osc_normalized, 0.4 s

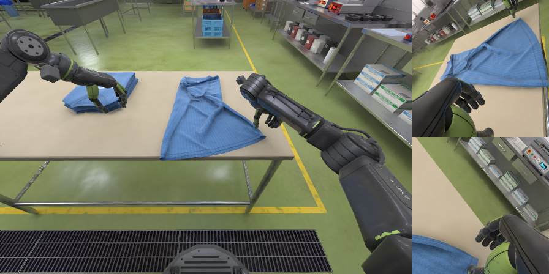R 584 -236 863, 0 0 -100, 37 -93 0, 41, tips 15 19 124, 21 75 126, 4 75 125, -13 76 122, -28 77 109. L 539 312 984, 0 0 -100, -63 77 0, 41, tips 15 -19 124, 21 -75 125, 4 -75 125, -12 -75 122, -28 -78 109. Base. Head 0 47. Camera 103 1 1301, 68 0 -73, 0 -100 0

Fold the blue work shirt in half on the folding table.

[0.000, 0.012, -0.183, 0.000, 0.000, 0.000, 0.14, 0.000, 0.000, 0.000, 0.000, 0.000, 0.000, 0.000, 0.000, 0.000, 0.000, 0.000, 0.000, 0.000, 0.000, 0.000, 0.000, 0.000, 0.000, 0.000, 0.000, 0.000, 0.14, 0.000, 0.000, 0.000, 0.000, 0.000, 0.000, 0.000, 0.000, 0.000, 0.000, 0.000, 0.000, 0.000, 0.000, 0.000, 0.000, 0.000, 0.000, 0.000, 0.000]
